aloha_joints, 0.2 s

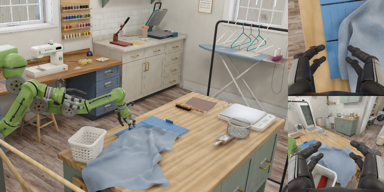R joints -52 17 50 80 149 85 -111, 504 307 1285, 67 70 -24, 72 -69 1, 74, tips 18 -45 147, 18 45 146, -18 45 146, -18 -45 146. L joints 58 39 26 43 26 -107 147, 399 775 948, 5 35 -93, 99 -14 0, 57, tips 19 37 146, 18 -36 146, -18 -36 147, -18 36 147. Torso joints 713. Camera 1706 -711 1924, -58 73 -36, 77 64 5
[1.011, 0.678, 0.448, 0.751, 0.450, -1.868, 2.563, 0.45, 0.019, 0.037, 0.146, 0.018, -0.036, 0.146, -0.018, -0.036, 0.147, -0.018, 0.036, 0.147, -0.912, 0.301, 0.880, 1.399, 2.598, 1.486, -1.946, 0.59, 0.018, -0.045, 0.147, 0.018, 0.045, 0.146, -0.018, 0.045, 0.146, -0.018, -0.045, 0.146, 0.713]

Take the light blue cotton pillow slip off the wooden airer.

[0.995, 0.715, 0.418, 0.719, 0.429, -1.835, 2.566, 0.46, 0.019, 0.037, 0.146, 0.018, -0.037, 0.146, -0.018, -0.036, 0.146, -0.018, 0.037, 0.147, -0.913, 0.301, 0.880, 1.399, 2.597, 1.486, -1.946, 0.59, 0.018, -0.045, 0.147, 0.018, 0.045, 0.146, -0.018, 0.046, 0.146, -0.018, -0.045, 0.146, 0.713]
